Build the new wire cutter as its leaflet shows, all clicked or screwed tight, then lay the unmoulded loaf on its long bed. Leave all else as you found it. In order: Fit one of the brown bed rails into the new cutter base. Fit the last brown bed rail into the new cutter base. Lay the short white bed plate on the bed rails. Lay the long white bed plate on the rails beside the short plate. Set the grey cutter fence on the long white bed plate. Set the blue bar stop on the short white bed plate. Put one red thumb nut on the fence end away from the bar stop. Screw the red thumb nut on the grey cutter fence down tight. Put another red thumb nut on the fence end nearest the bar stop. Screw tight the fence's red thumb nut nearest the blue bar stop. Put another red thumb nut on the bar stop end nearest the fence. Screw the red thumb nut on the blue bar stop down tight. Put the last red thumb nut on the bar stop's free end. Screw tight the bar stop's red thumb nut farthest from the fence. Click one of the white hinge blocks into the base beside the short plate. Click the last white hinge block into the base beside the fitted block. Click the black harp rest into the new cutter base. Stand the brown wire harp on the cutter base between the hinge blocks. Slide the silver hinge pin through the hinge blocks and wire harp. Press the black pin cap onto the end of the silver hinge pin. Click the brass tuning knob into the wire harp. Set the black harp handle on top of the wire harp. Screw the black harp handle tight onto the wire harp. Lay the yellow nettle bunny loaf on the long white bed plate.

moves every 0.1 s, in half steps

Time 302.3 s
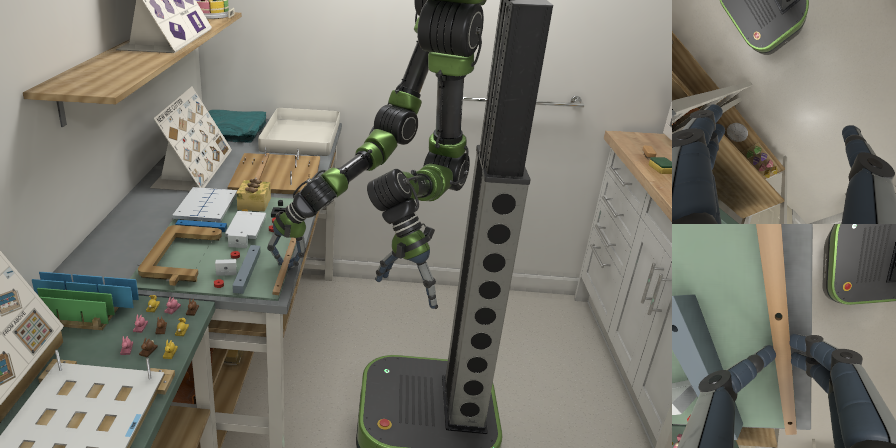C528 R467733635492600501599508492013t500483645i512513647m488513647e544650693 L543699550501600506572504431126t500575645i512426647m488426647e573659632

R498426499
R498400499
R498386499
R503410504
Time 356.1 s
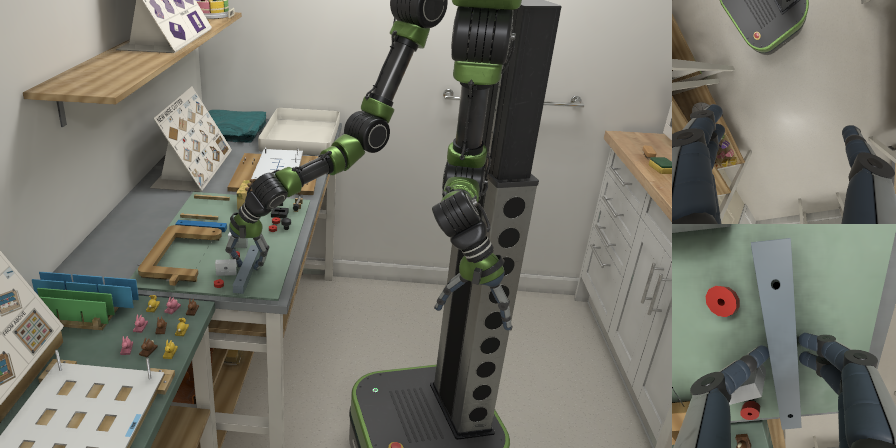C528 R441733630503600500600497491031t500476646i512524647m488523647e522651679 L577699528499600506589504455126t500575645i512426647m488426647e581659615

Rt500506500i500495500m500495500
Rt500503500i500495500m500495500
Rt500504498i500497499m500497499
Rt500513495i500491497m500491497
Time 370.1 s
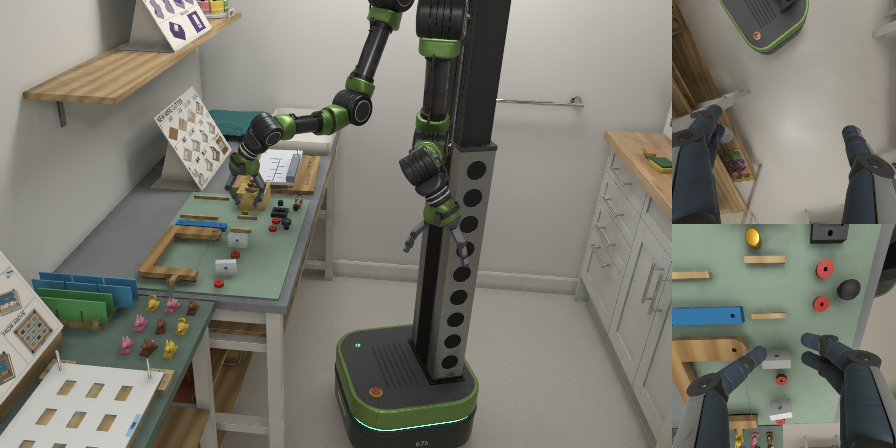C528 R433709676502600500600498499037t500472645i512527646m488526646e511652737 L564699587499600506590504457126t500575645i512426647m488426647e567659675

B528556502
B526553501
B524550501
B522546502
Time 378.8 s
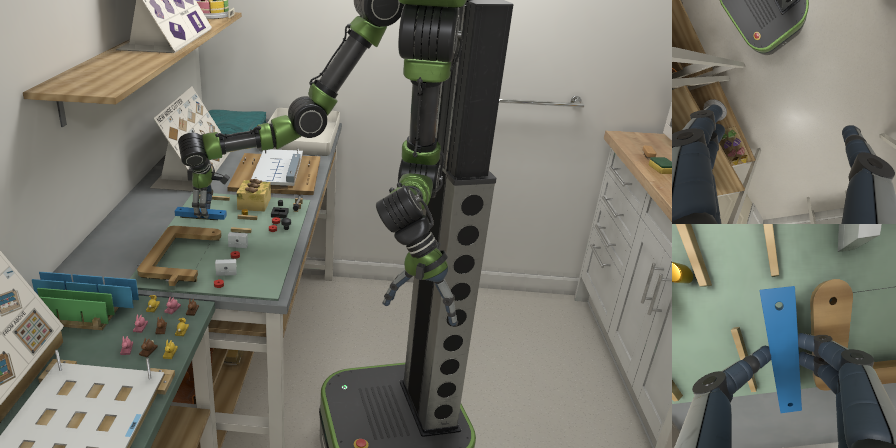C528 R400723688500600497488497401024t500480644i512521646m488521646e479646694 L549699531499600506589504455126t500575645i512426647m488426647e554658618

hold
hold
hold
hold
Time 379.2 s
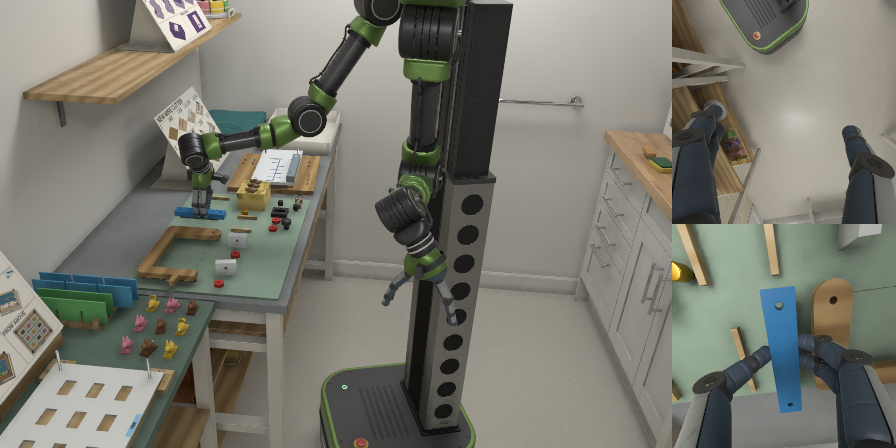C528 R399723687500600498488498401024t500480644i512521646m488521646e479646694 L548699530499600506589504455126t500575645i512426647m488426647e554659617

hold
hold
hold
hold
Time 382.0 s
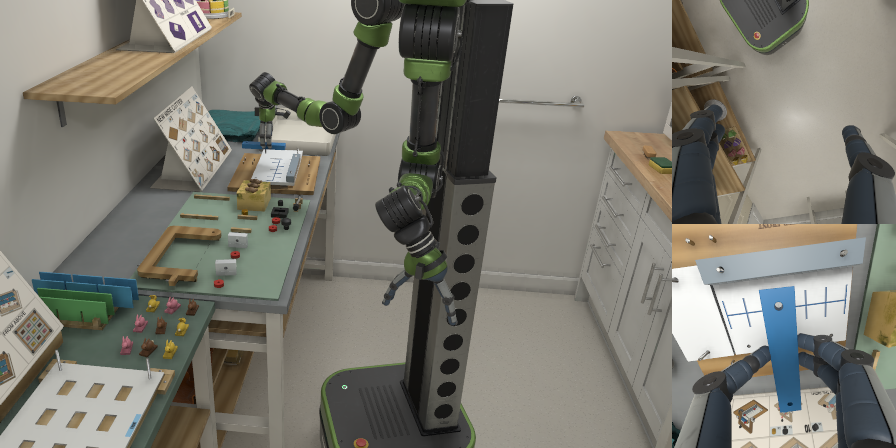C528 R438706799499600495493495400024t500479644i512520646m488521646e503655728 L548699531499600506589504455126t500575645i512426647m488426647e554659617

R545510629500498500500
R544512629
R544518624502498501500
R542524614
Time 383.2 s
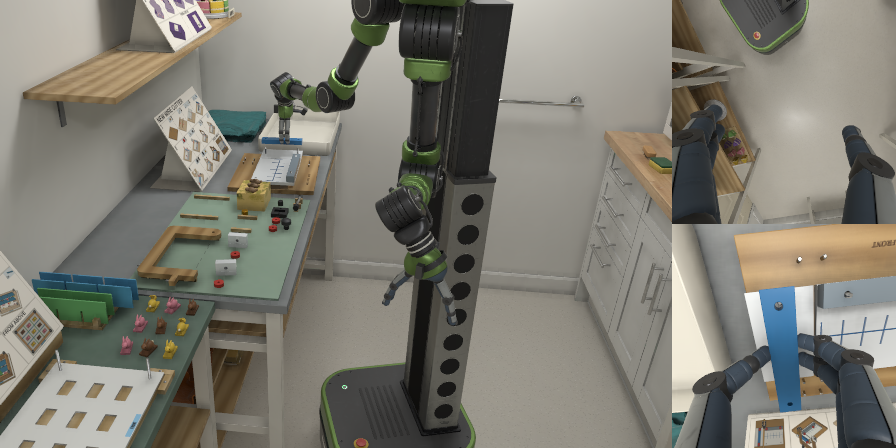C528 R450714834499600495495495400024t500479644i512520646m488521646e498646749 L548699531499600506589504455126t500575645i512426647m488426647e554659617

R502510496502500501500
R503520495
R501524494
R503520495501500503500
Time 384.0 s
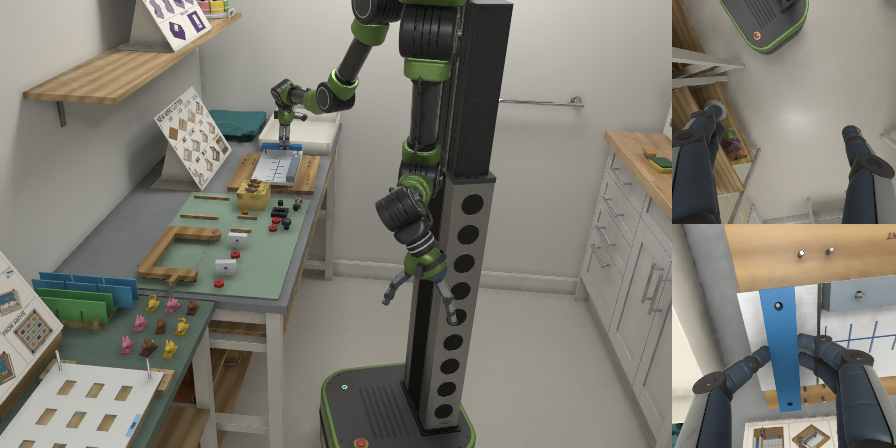C528 R450720833498600496495496400024t500479644i512520646m488521646e498646748 L548699531499600506589504455126t500575645i512426647m488426647e554659617

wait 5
R504496497
hold
hold
hold
R504512497501500498500
R503524499
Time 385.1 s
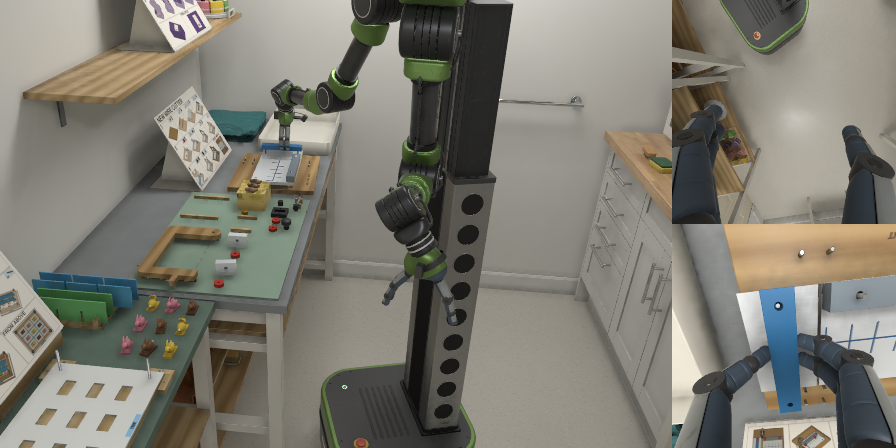C528 R450721833499600496495496400024t500479644i512520646m488521646e498646748 L548699531499600506589503455126t500575645i512426647m488426647e554659617

R503530499
R504526497503500499500
R504516497
hold
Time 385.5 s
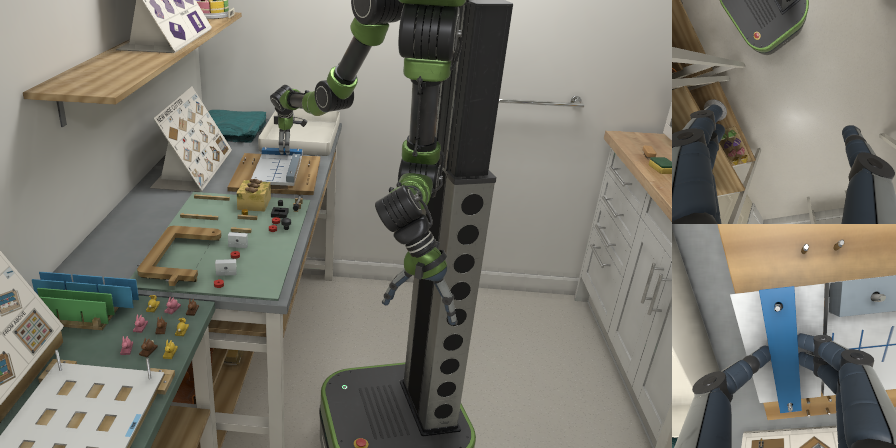C528 R450725833499600497495497400024t500479644i512520646m488521646e498645749 L548699531499600506589503455126t500575645i512426647m488426647e554659617

hold
hold
Rt500513496i500488496m500487495
Rt500504499i500496499m500495499
Rt500499500i500501500m500501500
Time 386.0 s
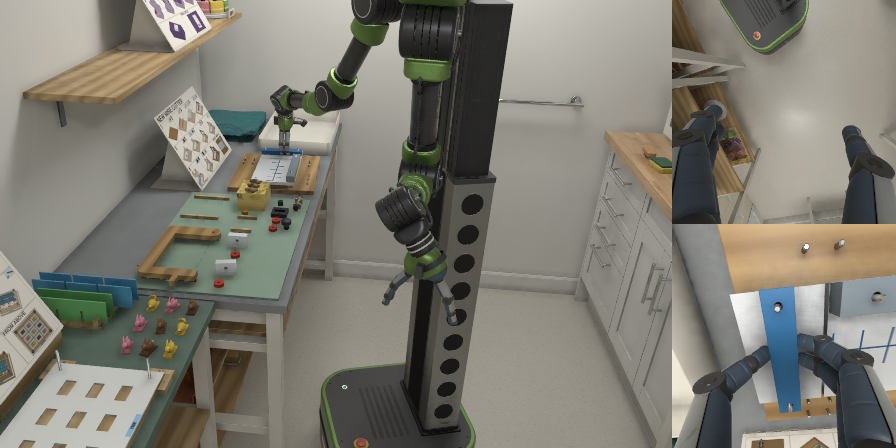C528 R450725833499600497495497400025t500478645i512520646m488520646e497645749 L548699531499600506589503455126t500575645i512426647m488426647e554659617

Rt500498500i500502500m500502500
Rt500498500i500503500m500504500
Rt500498500i500503500
hold
Ri500502500m500502500
R501496498t500498500
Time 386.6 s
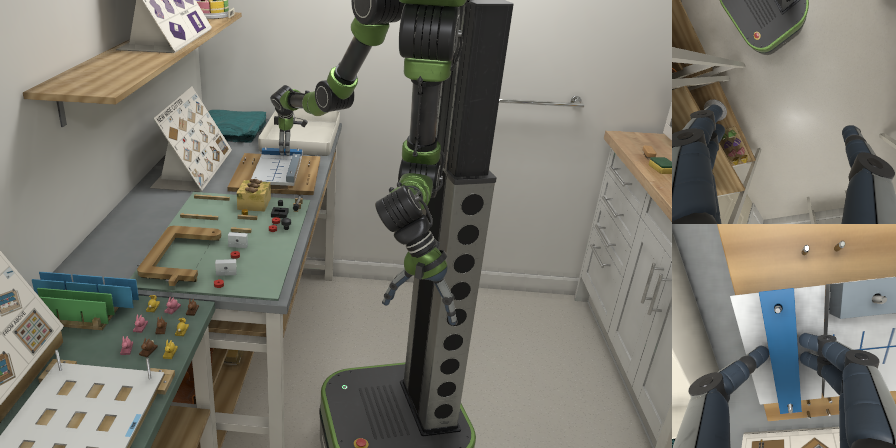C528 R450725833499600497495497400033t500475645i512525646m488525646e498645749 L548699531499600506589504455126t500575645i512426647m488426647e554659617

R501488498i500502500
R501476498m500501500
R501462498
R503450499
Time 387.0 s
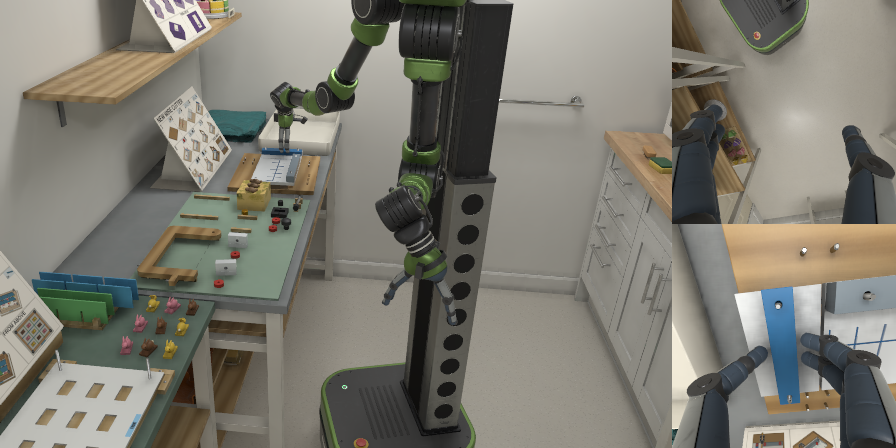C528 R450722833499600497495497400036t500473645i512526646m488526646e498646748 L548699531499600506589503455126t500575645i512426647m488426647e554659617

R504448497
R504450497
R503466499
hold
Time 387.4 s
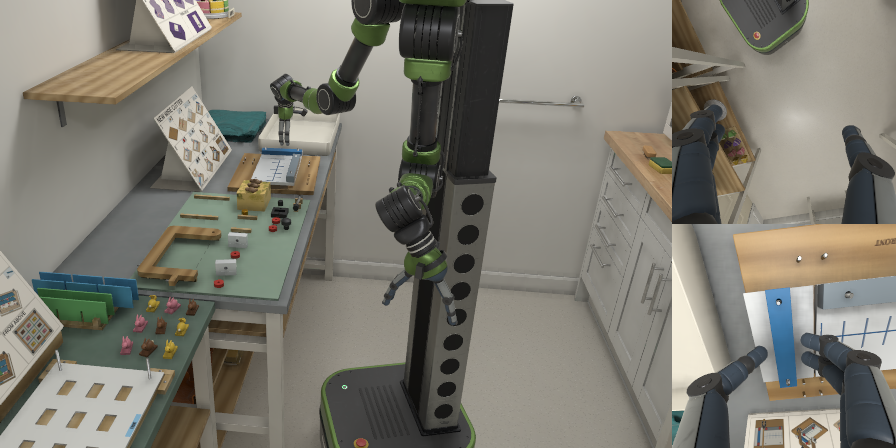C528 R450715833499600497495497400036t500473645i512526646m488526646e499647747 L548699531499600506589504455126t500575645i512426647m488426647e554659617

hold
R501496498
hold
hold
B501503500
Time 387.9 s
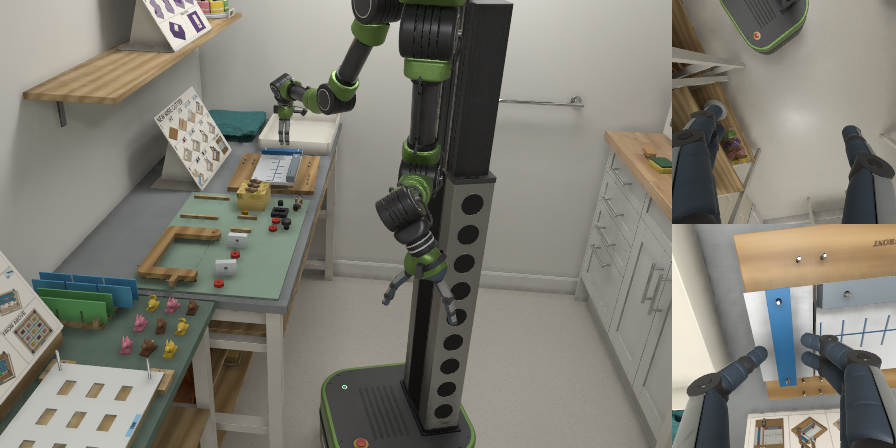C528 R450714833499600497495497400036t500473645i512526646m488526646e499647747 L548699531499600506589503455126t500575645i512426647m488426647e554659617

B503511500
B506522500
B509533500
B512542500
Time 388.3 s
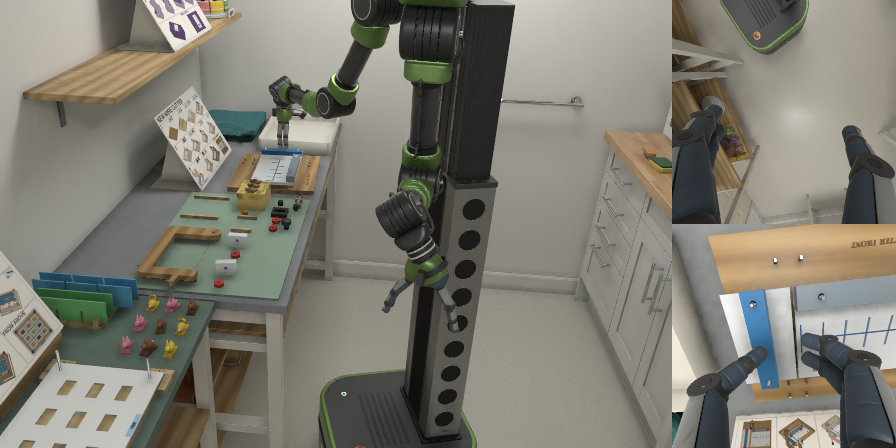C528 R449715823499600497495497400036t500473645i512526646m488526646e499647738 L548698520499600505589503455126t500575645i512426647m488426647e553659608

B515550501
B517557501
B518561500
B518562500
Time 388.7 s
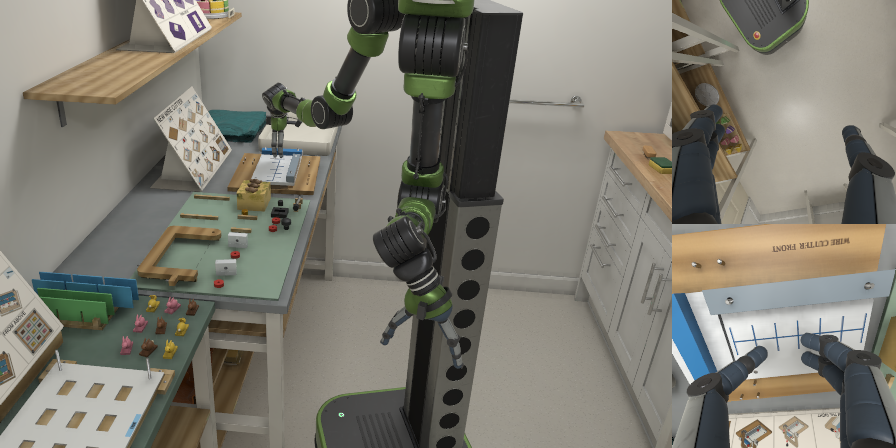C528 R447714795499600497495497400036t500473645i512526646m488526646e496647712 L545699493499600506589504455126t500575645i512426647m488426647e551659583

B517561501
B516558501
R504498502 B515553500
B514547500
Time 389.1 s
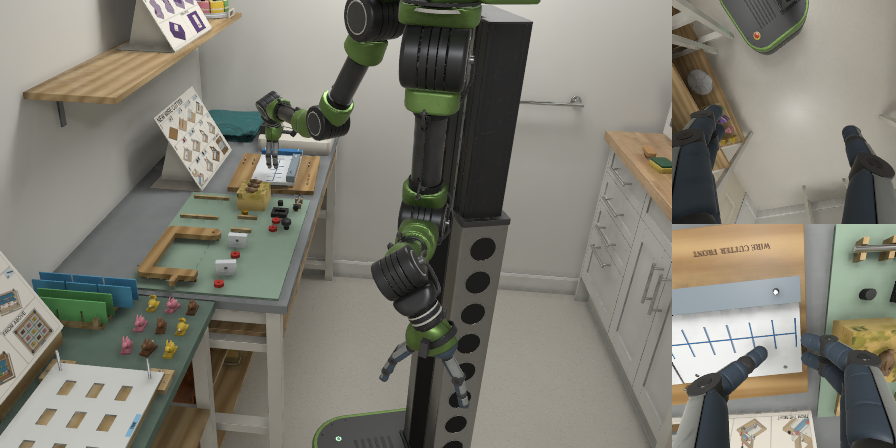C528 R445714769499600497496497400036t500473645i512526646m488526646e494647686 L544699467499600506589504455126t500575645i512426647m488426647e549659557

B512539500
B509529500
B505518500
B502508500
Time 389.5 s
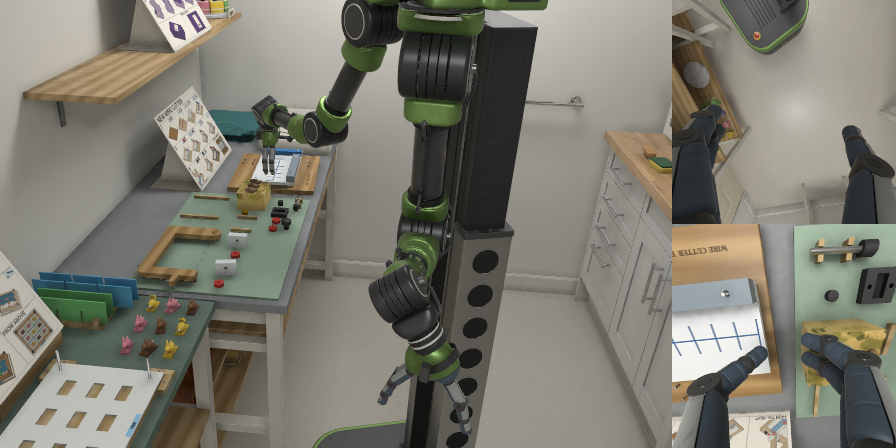C528 R443713756499600498496498400036t500473645i512526646m488526646e493647672 L543699454499600506589504455126t500575645i512426647m488426647e548659543

hold
hold
hold
hold
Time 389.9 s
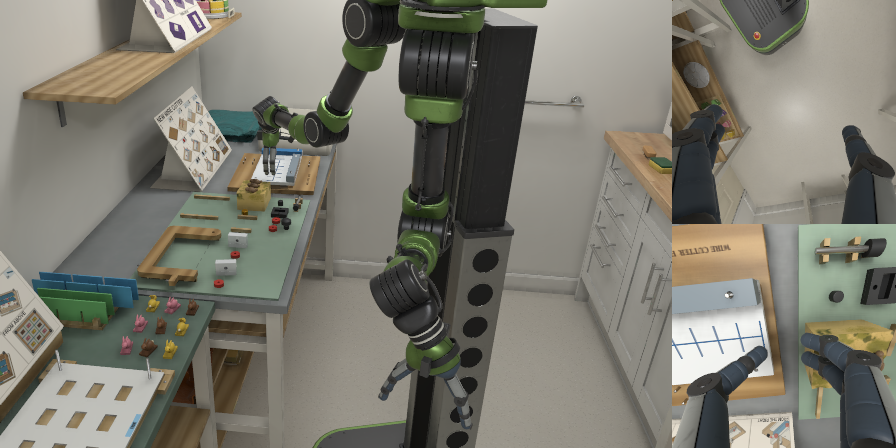C528 R444715759499600497496497400036t500473645i512526646m488526646e493647672 L543698457499600506589503455126t500575645i512426647m488426647e548659542

hold
hold
hold
hold
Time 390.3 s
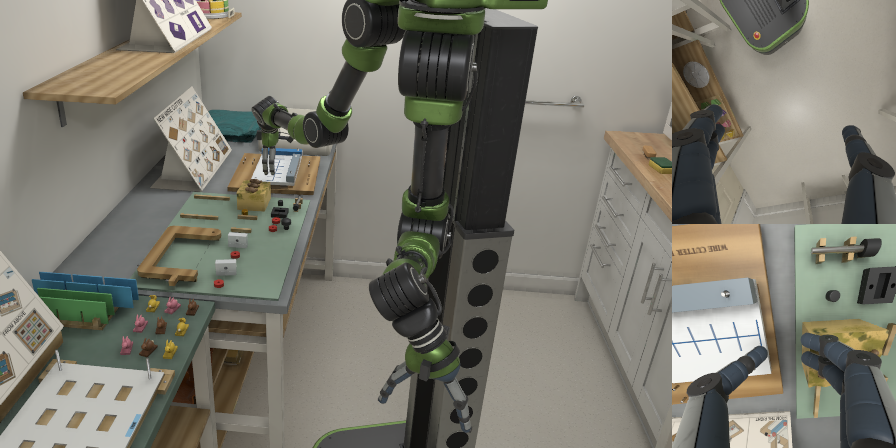C528 R443714757499600497496497400036t500473645i512526646m488526646e493647672 L543699455499600506589504455126t500575645i512426647m488426647e548659542

hold
hold
hold
hold
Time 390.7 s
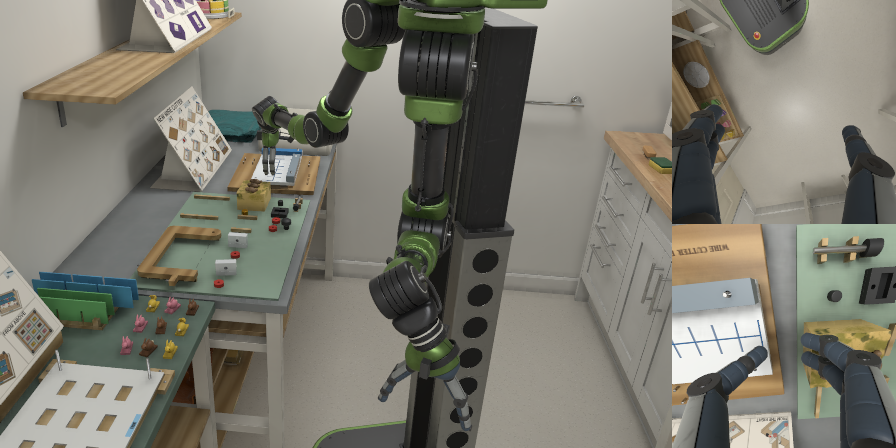C528 R444714758499600497496497400036t500473645i512526646m488526646e493647672 L543699456499600506589503455126t500575645i512426647m488426647e548659542

R507486474500510500500
R512476450500520500500
R518476422500532500500
R521480407500538500500
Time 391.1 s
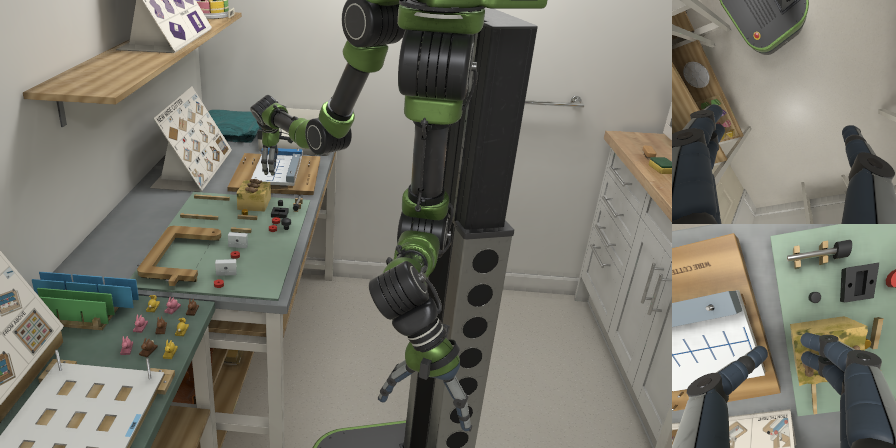C528 R445711749499600497483497401036t500473645i512526646m488526646e495650667 L543699456499600506589503455126t500575645i512426647m488426647e548659542

R522488397500542500500
R522494397500544500500
R523500395498544499500
R523506395498544499500
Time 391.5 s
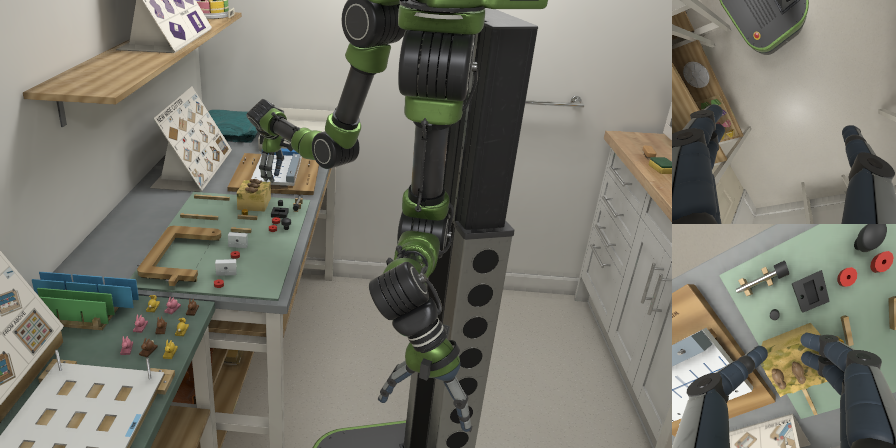C528 R448711732498600498459497409036t500473645i512527646m488526646e500655655 L543699456499600506589503455126t500575645i512426647m488426647e548659542

R523512395498544499500
R524516397498544499500
R522522397498544499500
R521530398498542499500
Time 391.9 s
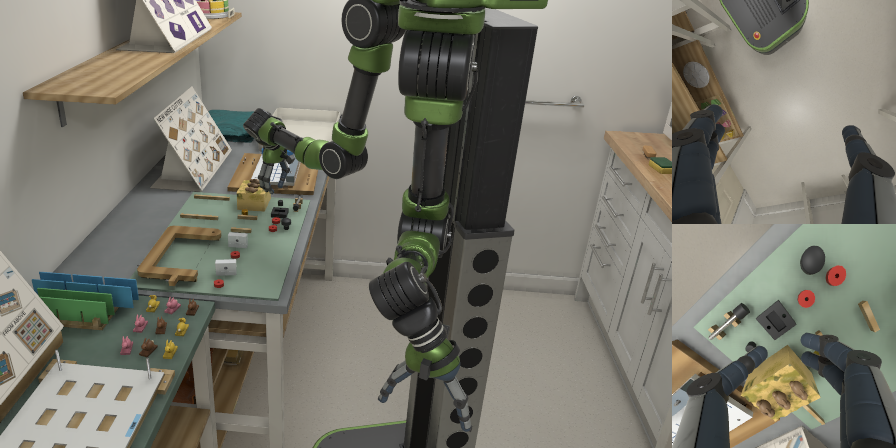C528 R451714714498600498437497422036t500473645i512527646m488526646e506658646 L543699456499600506589504455126t500575645i512426647m488426647e548659542

R521542407498538499500
R517550423500532500500
R513548448500522500500
R509542469498514499500
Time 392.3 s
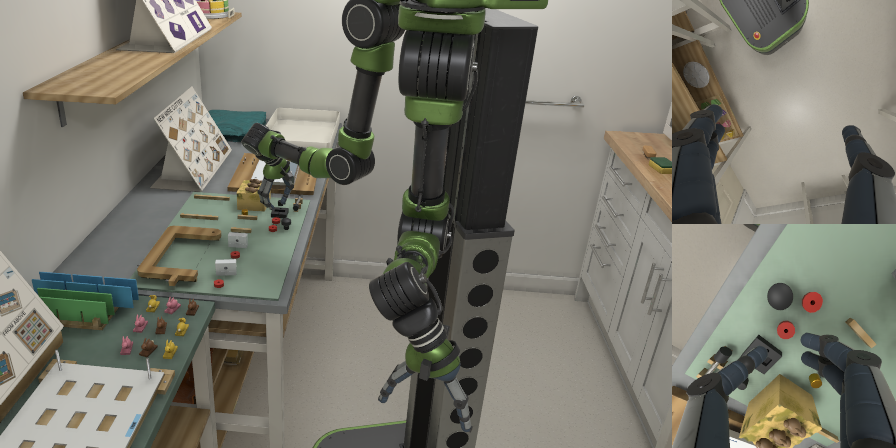C528 R454722702498600499425498434036t500473645i512527646m488526646e510660640 L543699455499600506589504455126t500575645i512426647m488426647e548659542

R505526487
hold
hold
hold
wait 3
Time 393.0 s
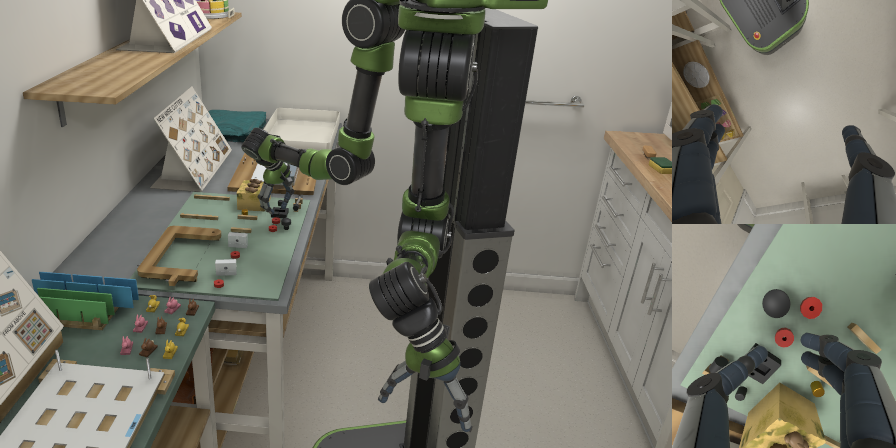C528 R454724701498600498423497436036t500473645i512527646m488526646e510660640 L543699455499600506589504455126t500575645i512426647m488426647e548659542

R502500501
R501500503
hold
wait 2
R501518498501500503500
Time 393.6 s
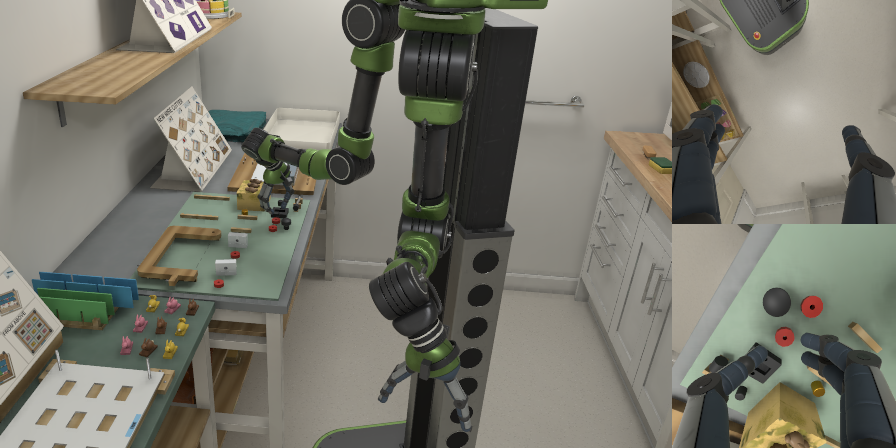C528 R454724702498600498423497436036t500473645i512527646m488526646e510660640 L543699456499600506589504455126t500575645i512426647m488426647e548659542

R499536497
R501548498
R500546500
R502536501
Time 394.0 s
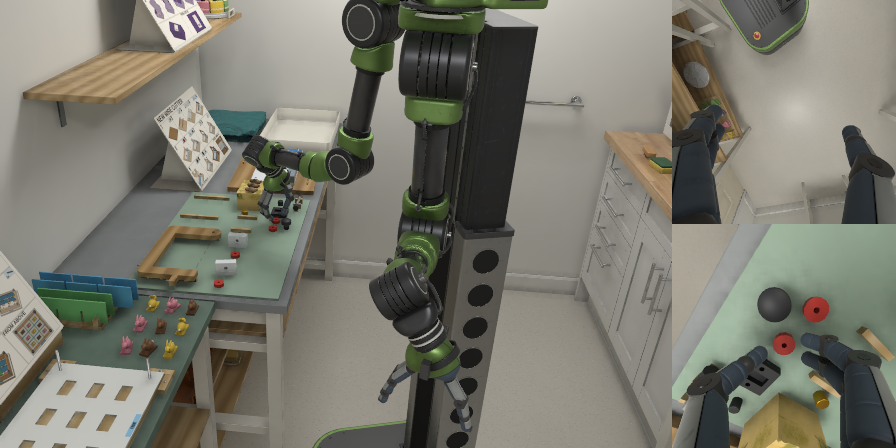C528 R454731701497600498424497436036t500473645i512527646m488526646e510659640 L543699455499600506589504455126t500575645i512426647m488426647e548659542

R503528499
hold
hold
hold
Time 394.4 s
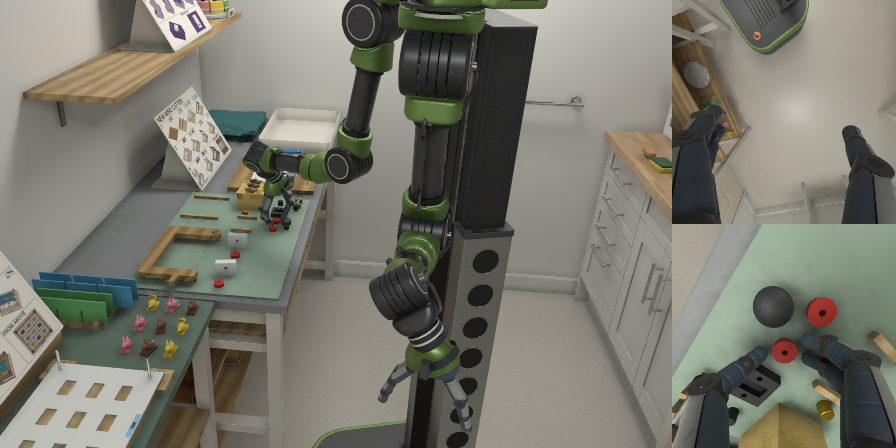C528 R454735701497600498423497436036t500473645i512527646m488526646e509659641 L543699455499600506589504455126t500575645i512426647m488426647e548659542

Rt500503500i500497500m500496500
Rt500504500i500496500
Rm500496500
Rt500504500i500496500m500496500
Rt500504500i500496500m500496500
Rm500496500
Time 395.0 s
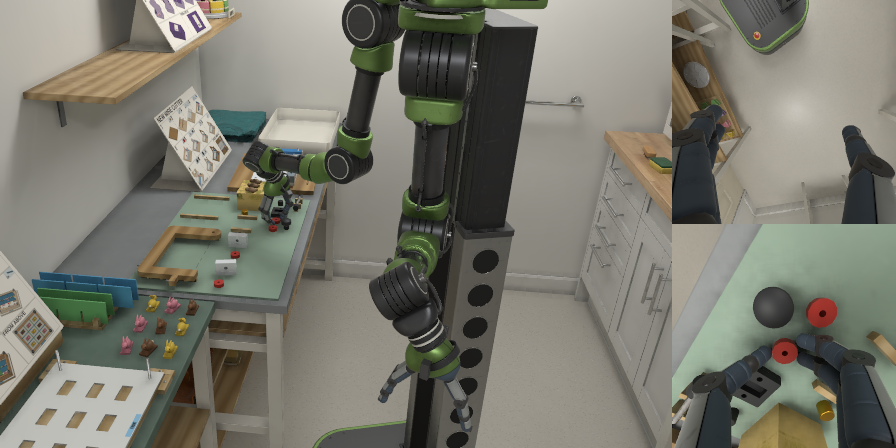C528 R454735701497600498424497436025t500478645i512521646m488521646e509659641 L543699456499600506589504455126t500575645i512426647m488426647e548659542

Rt500504500i500496500m500496500
Rm500496500
Rt500499500i500496500m500501500
Rt500502500i500499500m500498500
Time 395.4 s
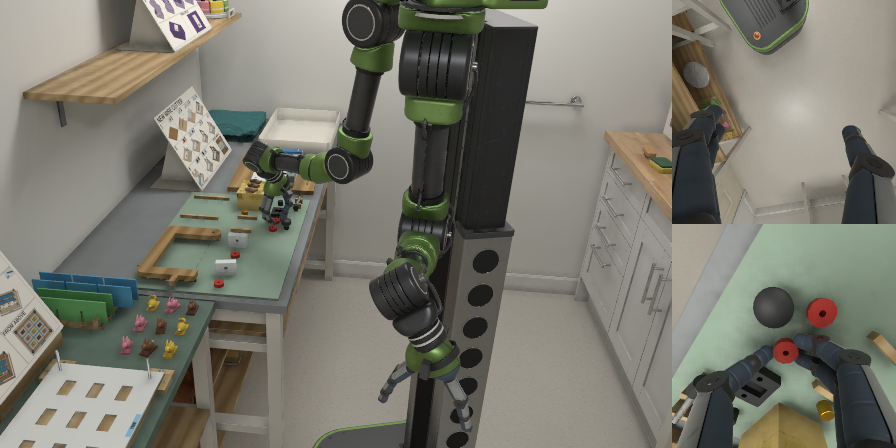C528 R454735701497600498424497436022t500480645i512519646m488519647e509659641 L543699455499600506589504455126t500575645i512426647m488426647e548659542

Rt500507498i500496499m500494498
Rt500512496i500493498m500491497
Rt500513495i500492497m500491497
Ri500490497m500490497
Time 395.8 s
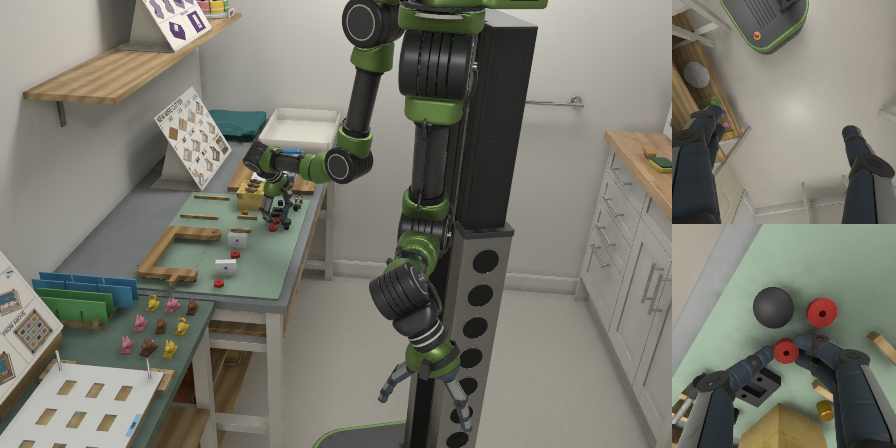C528 R454735701497600498424497436019t500482645i512518646m488518646e509659641 L543699455499600506589504455126t500575645i512426647m488426647e548659542

hold
hold
R500490500
R500480500
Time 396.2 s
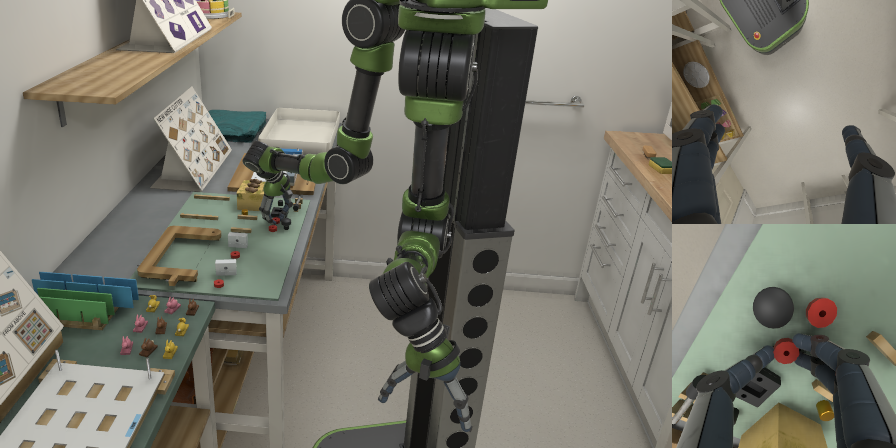C528 R454734701497600498424497436019t500482644i512518646m488518647e509659641 L543699455499600506589504455126t500575645i512426647m488426647e548659542

R503466499
R503456499
R503450499
R502450501
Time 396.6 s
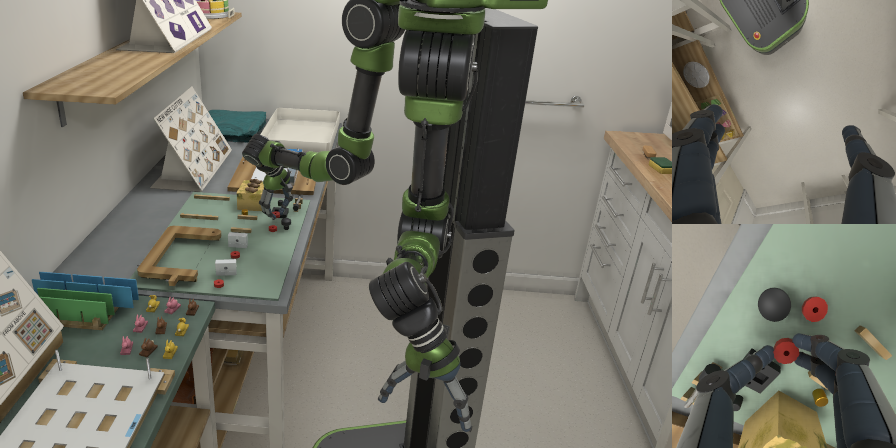C528 R454728701497600498424497436019t500482644i512518646m488518647e510660640 L543699456499600506589504455126t500575645i512426647m488426647e548659542

R502462501
hold
hold
hold
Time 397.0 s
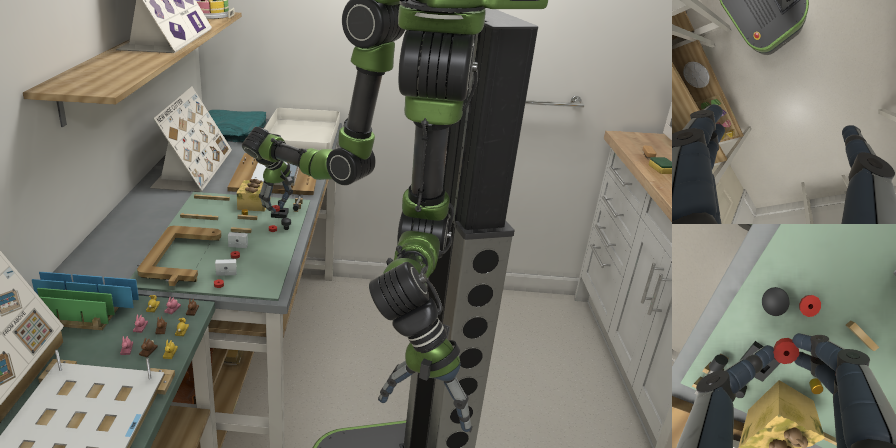C528 R454723701497600498423497436019t500482644i512518646m488518647e511660639 L543699455499600506589504455126t500575645i512426647m488426647e548659542

hold
B499496500
B496484500
B492471500
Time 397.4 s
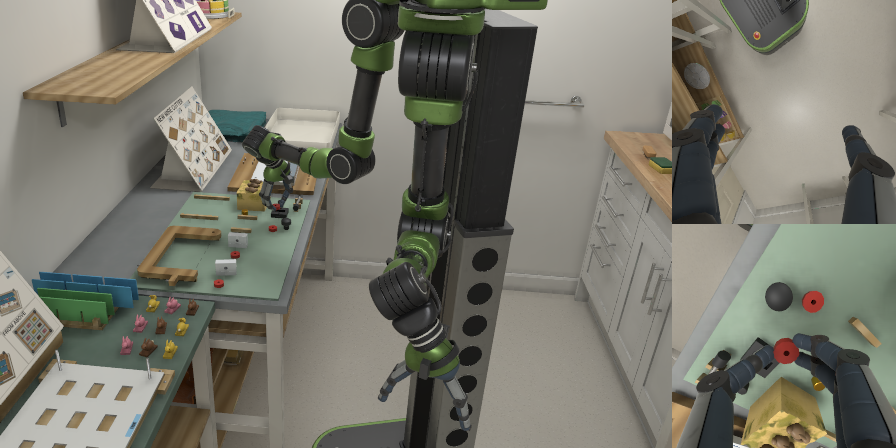C528 R454723704497600499424497436019t500482644i512518646m488518647e511660642 L543700458499600507589504455126t500575645i512426647m488426647e548659545

B491465500
B492470500
B495483500
hold
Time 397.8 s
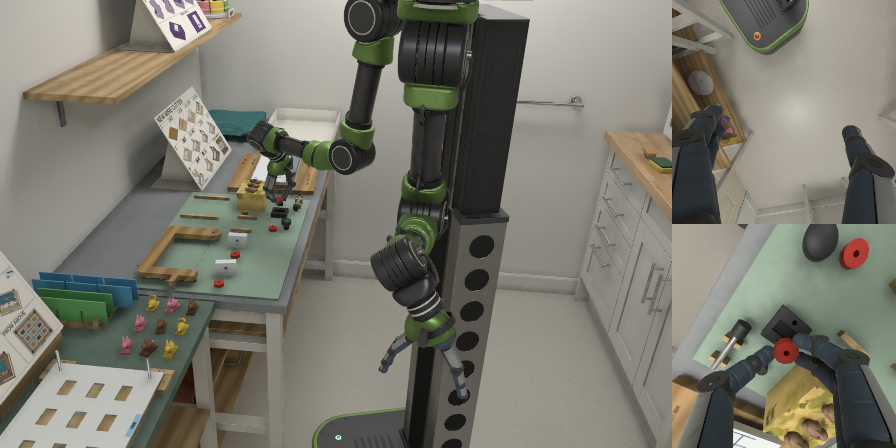C528 R455725720497600497423496436019t500482644i512518646m488518647e511660655 L544697474499600505589503455126t500575645i512426647m488426647e549659558

hold
hold
hold
hold
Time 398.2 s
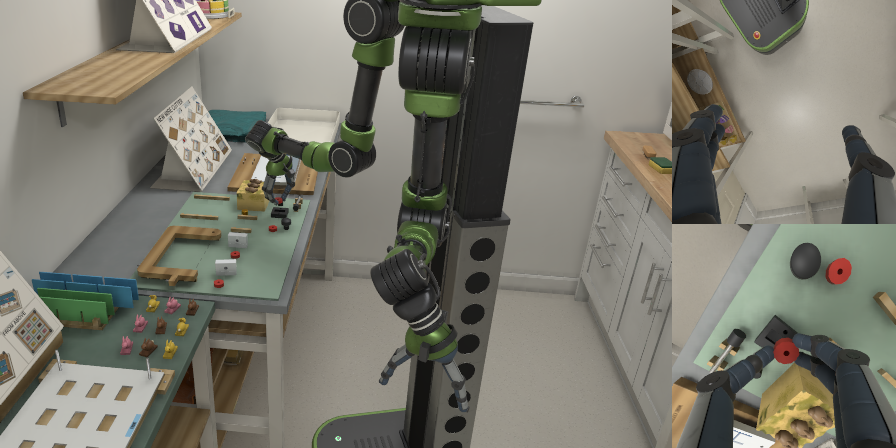C528 R454723714497600499424497436019t500482644i512518646m488518647e512660654 L544700468499600507589504455126t500575645i512426647m488426647e549659557

hold
hold
hold
hold
